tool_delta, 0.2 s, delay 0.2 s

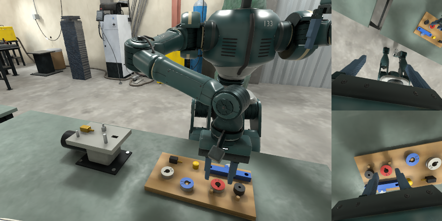R 135 360 346, 0 100 0, -96 0 26, 46. L 451 59 517, 0 100 0, -100 0 10, 110. Base. Camera 420, 0 44 90, 100 0 0

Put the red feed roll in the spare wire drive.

R501497527 L500500500 B500500500
